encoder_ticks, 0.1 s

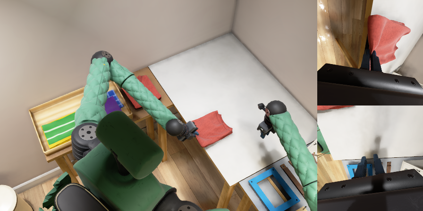R joints 71 48 -73 109 79 -96 -21, 743 -221 177, -1 0 -100, 98 -19 -1, 20. L joints 77 46 -111 133 -158 66 -6, 594 80 35, 57 -24 -79, 73 -30 61, 5. Torso joints 705. Base. Camera -186 -424 1620, 41 41 -82, 67 -74 -4
2860,2598,1218,3285,2950,952,1807,20,2921,2574,784,3563,248,2797,1977,5,705,0,0,2048

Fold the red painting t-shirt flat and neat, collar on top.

2860,2598,1218,3285,2950,952,1807,20,2923,2575,786,3565,251,2798,1975,3,705,0,0,2048
